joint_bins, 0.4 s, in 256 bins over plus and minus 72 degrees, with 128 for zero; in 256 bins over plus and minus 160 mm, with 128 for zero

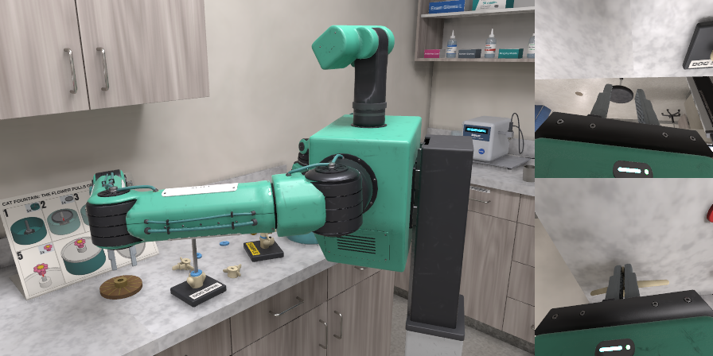R joints 87 77 -118 47 118 -50 -19, 514 -869 48, 29 -10 -95, 32 95 0, 4. L joints 87 27 -94 76 92 -111 -172, 623 203 155, -34 31 -89, -67 -74 0, 38. Torso joints 758. Base. Camera -117 1036 679, 36 -89 -28, -93 -37 -3

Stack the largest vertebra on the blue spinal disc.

146 136 123 144 116 121 125 0 128 128 128 128 128 128 128 87 127 128 128 128
